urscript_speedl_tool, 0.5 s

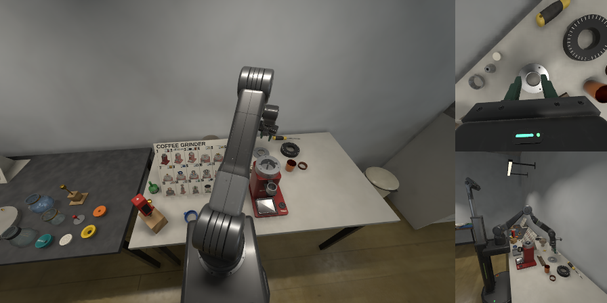R 240 693 778, 7 97 22, 88 5 -47, 41. Base. Camera 817, 0 73 69, 100 0 0

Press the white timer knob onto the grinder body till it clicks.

speedl(in_tool([0.054, -0.165, 0.106, 0.02, 0.03, -0.34]), a=5)
rq_move(161)
set_base([0.000, 0.000, 0.000])
